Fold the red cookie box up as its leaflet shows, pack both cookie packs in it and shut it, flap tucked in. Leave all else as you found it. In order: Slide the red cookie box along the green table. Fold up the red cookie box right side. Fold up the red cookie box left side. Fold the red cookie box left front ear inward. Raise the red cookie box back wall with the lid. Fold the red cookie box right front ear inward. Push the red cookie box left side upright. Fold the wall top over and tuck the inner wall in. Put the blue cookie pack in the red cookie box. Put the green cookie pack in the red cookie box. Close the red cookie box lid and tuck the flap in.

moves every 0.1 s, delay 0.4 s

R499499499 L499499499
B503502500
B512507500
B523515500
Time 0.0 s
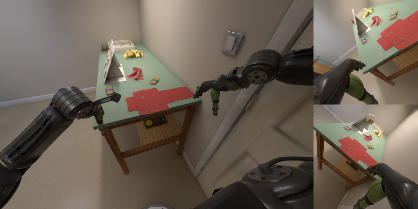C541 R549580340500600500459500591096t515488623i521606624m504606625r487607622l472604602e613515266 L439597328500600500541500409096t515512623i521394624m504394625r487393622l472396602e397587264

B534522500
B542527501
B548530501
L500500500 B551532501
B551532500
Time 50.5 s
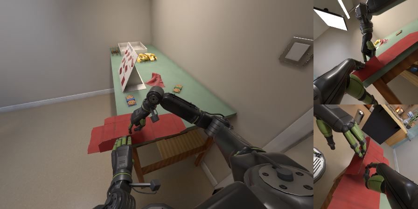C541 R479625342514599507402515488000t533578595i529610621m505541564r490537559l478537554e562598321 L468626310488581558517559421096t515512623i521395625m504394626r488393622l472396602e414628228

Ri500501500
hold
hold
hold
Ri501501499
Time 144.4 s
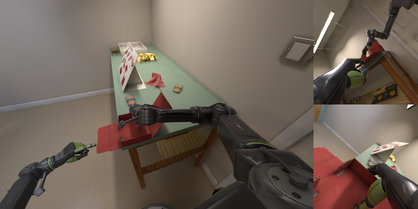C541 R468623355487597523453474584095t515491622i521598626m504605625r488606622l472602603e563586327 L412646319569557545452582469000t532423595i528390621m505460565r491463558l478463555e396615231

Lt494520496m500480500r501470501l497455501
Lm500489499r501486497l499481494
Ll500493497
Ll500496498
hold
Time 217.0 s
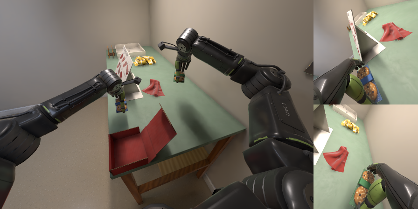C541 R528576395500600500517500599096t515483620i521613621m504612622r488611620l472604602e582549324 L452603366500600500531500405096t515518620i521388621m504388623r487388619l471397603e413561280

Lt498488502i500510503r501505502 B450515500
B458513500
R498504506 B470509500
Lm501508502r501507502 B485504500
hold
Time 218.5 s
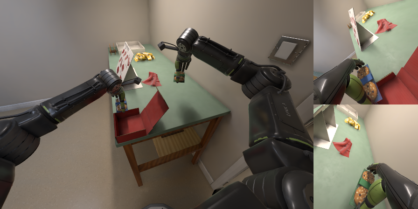C541 R528576395500600500517500599096t515482620i521613621m504612622r488611620l472604602e582549324 L452602366500600500531500405096t515517620i521387620m505388623r488388619l471397603e413561281

L503499488
L506501481
L508502474
L508502473
L509503475
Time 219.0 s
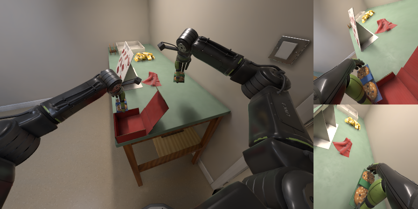C541 R528576395500600500517500599096t515482620i521612621m504612622r488611620l472604602e582549324 L452603365500600500531500405096t515517620i521387620m505388623r488388619l471397603e412561280

L508504479
L506505483
L504506486
L504508488e497502498
L503507490
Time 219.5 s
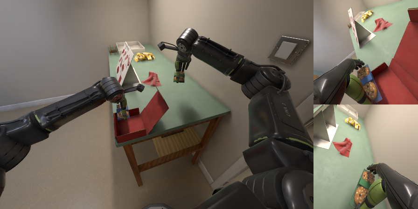C541 R528576395500600500517500599096t515482620i521612621m504612622r488611620l472604602e582549325 L456604354500600501531501405096t515517620i521387621m505388623r488388619l471397603e407564277

L501505492
L500502495
L499500497
hold
hold
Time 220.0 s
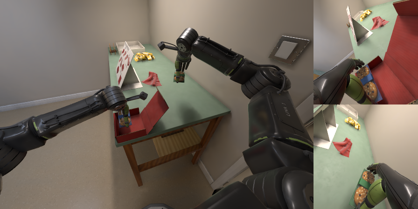C541 R528576396500600500517500599096t515482620i521612621m504612622r488611620l472604602e582549325 L459608347500600500531500405096t515517620i521387621m505388623r488388619l471397603e405565276

L500503498t496490502i500511504r500508502
L499507498500499500500
L499511498
L499513498500499500500
L499515498
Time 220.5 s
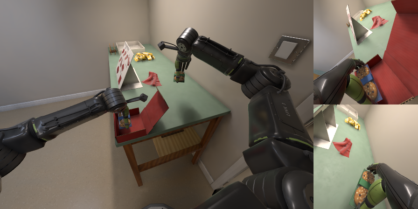C541 R528576396500600500517500599096t515482620i521612621m504612622r488611620l472604602e582549325 L459609346500600500531500405096t515517620i521387621m505388623r488388619l471397603e405566276

L499515498
L499515499
L499515499
L500515498
L499513499
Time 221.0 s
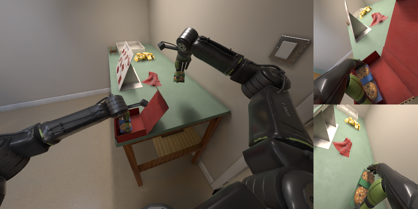C541 R528576396500600500517500599096t515482620i521612621m504612622r488611620l472604602e582549325 L459617345500600500533500405096t515518620i521388621m504388623r488389619l471397603e405570275

Ri500484505m500497501r501492503 L499510499
L499506499
hold
Rt498509502r501490503
hold
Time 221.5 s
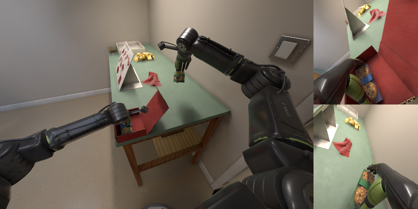C541 R528576396500600500517500599096t515482620i521612621m504612622r488611620l472604602e582549325 L459624345500600500533500405096t515518620i521388621m504388623r488389619l471397603e405575274

hold
Lt498495501i500505502m500504501r500503501
L500500498t500499500i500501500m500500501r500500501
Lt500502499i500498499m500498499r500498499l500498499
Lt500503498i500497498m500497498r500497498l500497498
L499499499
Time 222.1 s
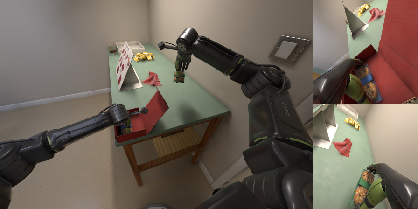C541 R528576396500600500517500599096t516481620i521612621m504611622r488610621l472604602e582549325 L459626346500600500533500405096t515518620i521388621m504388623r487389619l471397603e405576274

hold
Lm500499499r500499499l501496497
Li500501500m500500499
hold
Ll500496497
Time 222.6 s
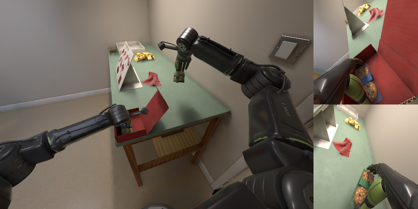C541 R528576396500600500517500599096t516481620i521612621m504611622r488610621l472604602e582549325 L459627346500600500533500405096t515521618i521384619m504385621r487385618l472395602e405576274

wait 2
L500496499e501495501
L500491499l499496497
L500485499
L500481498
L500476499
L499472498l499496497
L499473498
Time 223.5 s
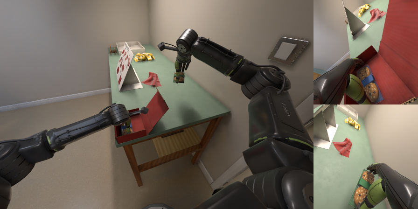C541 R528577396500600500517500599096t516481620i521612621m504611622r488610621l472604602e582549325 L459625346500600500533500405096t515521618i521385619m504385620r487385617l473393600e405575274

L499478498
Rt496510502 L499485498l499496497
L499492498
Le500496501
hold
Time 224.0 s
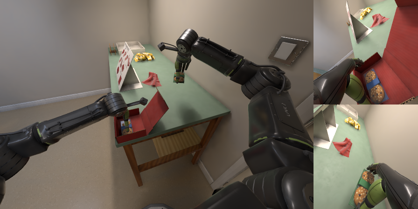C541 R528577396500600500517500599096t516481620i521612621m504611622r488610621l472604602e582549325 L459612345500600500533500406096t515521618i521385619m504385620r487385617l473391599e405569275

hold
hold
R496496494500499500500 L499499498501501499500t500498501i500501500m500501500r500501500l499500500
R491493488500497500500 L497498498502503500500t500493502i500503501m500502500r500503502l499502501
R485489481500495500500 L494496496503506500500t500498501i500499500m499500500
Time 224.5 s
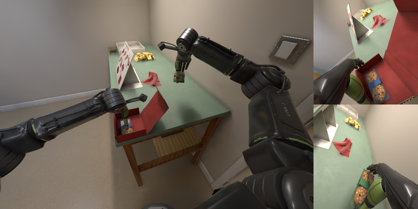C541 R528576396500600500517500599096t515481620i521612621m504611622r488610621l472604602e582549325 L459609345500600500533500405096t515521618i521385619m504385620r487385617l472389597e404566276

R481488476500494500500 L492494495504509500500t500495502i500502501m500501501r500504503l500502501
R478488474500494500500 L490493494505512500500t500500501i500502502m500503503r500505503l500501501
R478489475500493500500 L489493494506513501500t500495504i500510506m500510505r500506503l500503502
R477491478500493500500 L488493493507514501500t500499501i500499500m500500499r500502501l499499499
R476494479500493500500e491494503 L488493492507515500500t500492502i500504501m500502500r500503501l499501501
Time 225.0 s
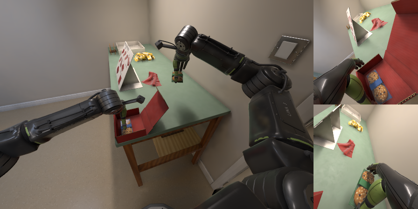C541 R524574391500600500513500599096t515481620i521612621m504611622r488610621l472604602e582548324 L457608345500600502528502404096t515517619i521387619m504386620r487387618l472392600e402566274

R475495479500493500500 L487493492507516500500t500495502i500508503m500503502r500505500l500504502e477500476
R474494479500493500500 L486494493508516500500t500491502m500510503l500504503
R473494479500493500500 L487495494508515499500i500505501m500510502r500505500l500502501
R474497479499493500500 L488499493507514499500t500493501i500508500m500512501r500505500l500505502
R475498480499493500500 L488499494507513499500t500495500i500503499m500505500r500505500l500505502
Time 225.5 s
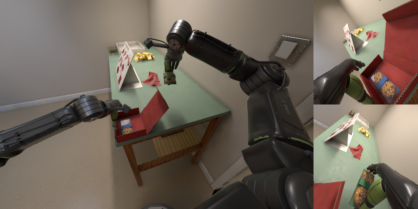C541 R511569378500600501499499600096t515481620i521612621m504611622r488610621l472604602e580546325 L451605342501599515500515401096t515511623i521394624m504390622r487393621l472397603e391567264

R475499480500493500500 L488500494507513498500t500495500i500507499m500505500r500505500l500505502
R475501480500494500500 L488502494507513497500t500496500i500504500m500505500r500505500
R475503480500495500500 L487503493508513497500t500495500i500506500r500505500l499502501
R474507480500495500500 L487504493508513496500t500495500i500505500m500505500r500505500
R473510480500495500500 L488506492507513495500t500495500i500505500m500505500r500505500l499503500
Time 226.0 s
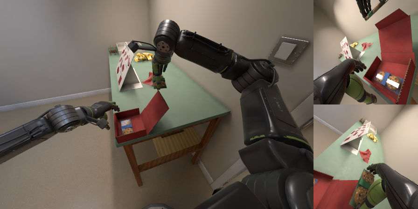C541 R497568367500600500486500599096t515481620i521612621m504611622r488610621l472604602e573545328 L445604340508596528473529408082t515501625i521404625m504404625r487402621l473407608e381569251

R477511483500495500500 L489505494507512495500t500496500i500505500m500505500r500505500l500503500
R483510486500496500500 L490504495507510496500t500496500i500504500m500505500r500505500
R486510489500497501500 L491504496506509497500i500502500m500501500r500508500l500503500
R486512490500497501500e490503502 L492505497506510496500t500491500i500505500m500502500
R487514490500497500500 L493506497506511495500t500496500i500505500m500505500r500505500l500504500
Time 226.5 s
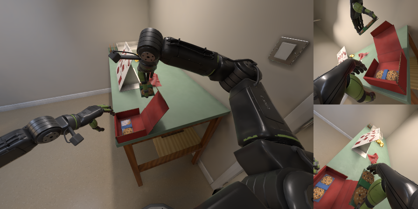C541 R483572357500600500476500597096t515481620i521612621m504611622r488610621l472604602e564545331 L439607337523590537455544422067t515495624i521413625m504412625r488410621l472413609e375569239

R488516491 L493507496506512495500t500496500r500503500
R490520493500498500500 L494508496507512495500t500497500i500503500m500505500r500503500l500503500
R493524495500498500500 L495509497506512494500m500500499
R494527497500498500500 L497511498506513493500t500492499i500505499m500501499r500503500l500503500
R495527498 L497513499506514492500t499500500i500501500m500501500l500502500
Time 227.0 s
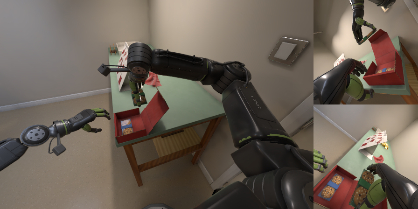C541 R475580351500600500470500595096t515481620i521612621m504611622r488610621l472604602e558547332 L434610335537583542445556437054t515487624i521420625m504417625r488419621l472417609e374577232

R496526498500499501500 L497516499505514492500t500495499i500503500m500503500r500503500l500502500
R498525498e500511500 L497517499505514492500t500500501i500501501m500504501e512511511
R500524499 L497517499505514492500t500495500i500502500m499500500r500502500l500502500e521517524
R500523499 L497515500504513492500t500500501m500502500
R500521499 L500514499503511493500m500502500l500501500e527512526
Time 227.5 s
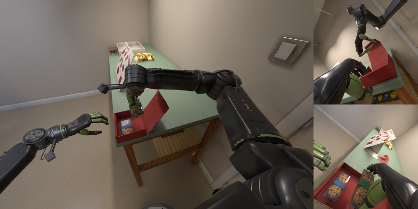C541 R471593350500600500467500595096t515481620i521612621m504611622r488610621l472604602e555554333 L432615334555573540441568457044t515482624i521424625m504420625r488422621l472421609e382595233

R501518499 L500510499503508496500t500502500
R501512499 L501507499501505497500
R501505499 L500502499501503499500
hold
hold
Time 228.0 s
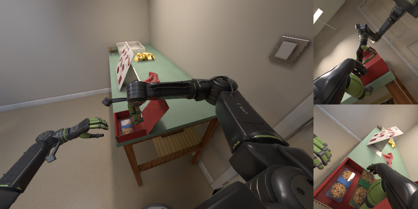C541 R470607349500600500467500594096t515481620i521612621m504611622r488610621l472604602e556560333 L431624334575559529445581478041t515481625i521425625m504424625r488425622l472423609e393603245

hold
hold
R501499499 L501499499
R502499500t497510502i500483505m501498500r500490503 L502499500
hold
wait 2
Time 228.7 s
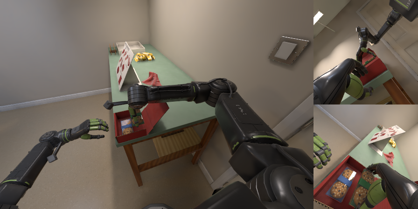C541 R470609349499600500467500594096t515481620i521612621m504611622r488610621l472604602e556562333 L431625334577557527446582482041t515481625i521425625m504425625r488425622l472423609e396603249

R500504498
R500510498
R501515499
R501517500
R501517500
